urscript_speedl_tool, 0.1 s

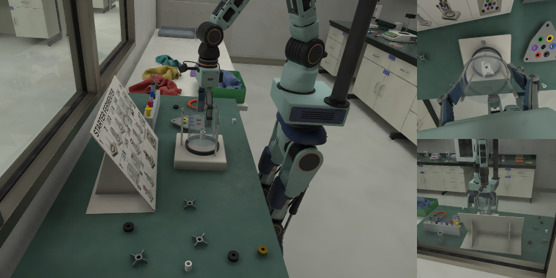R 20 474 982, 0 100 0, -21 0 98, 109. Base. Camera 642, 4 50 87, 100 -8 0

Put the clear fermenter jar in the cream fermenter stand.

speedl(in_tool([-0.009, 0.002, 0.050, 0.00, 0.00, 0.00]), a=5)
rq_move(77)
set_base([0.000, 0.000, 0.00])
